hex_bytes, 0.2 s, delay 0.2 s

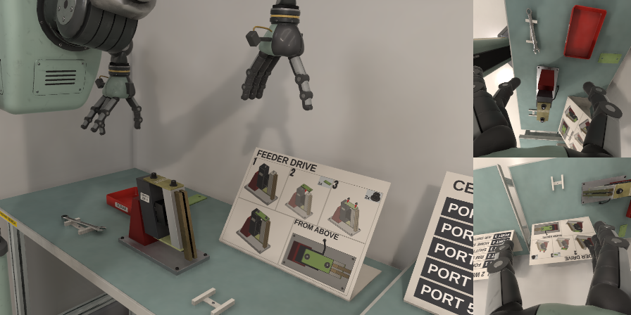R 94 126 905, 0 100 0, -71 0 70, 126, tips 0 -75 145, 23 74 147, 0 74 147, -23 74 147. L -323 283 1229, 0 100 0, 62 0 79, 105, tips 0 63 145, 23 -102 129, 0 -60 147, -23 -103 129. Base. Camera 598, 2 28 96, 100 -6 0

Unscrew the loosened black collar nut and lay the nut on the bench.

8007FA8028008008000008008008008008008008008008008008008006A67C88407F97FA7335E78007CF7F58008008008008607FF800800800800800800
